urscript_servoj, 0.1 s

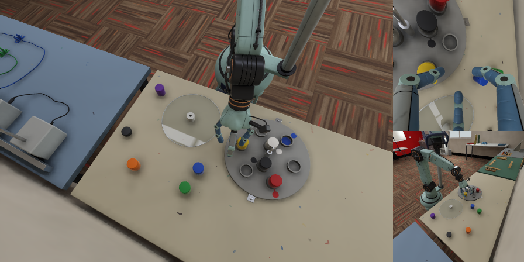R joints -22 -8 113 -10 36 70, 456 158 95, 43 14 -89, 69 -69 22, 60, tips 0 -38 146, 33 19 146, -33 19 146. Torso joints 57. Base. Camera 692 204 703, -34 -25 -91, -49 87 -6
servoj([-0.3857, -0.1469, 1.9795, -0.1827, 0.6280, 1.2154])
rq_move(148)
set_thumb([0.000, -0.038, 0.146])
set_index([0.033, 0.019, 0.146])
set_middle([-0.033, 0.019, 0.146])
set_torso([0.057])
set_base([0.000, 0.000, 0.0000])

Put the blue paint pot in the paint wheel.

servoj([-0.2927, -0.0921, 1.9530, -0.1619, 0.5226, 1.1918])
rq_move(140)
set_thumb([0.000, -0.040, 0.146])
set_index([0.035, 0.020, 0.146])
set_middle([-0.035, 0.020, 0.146])
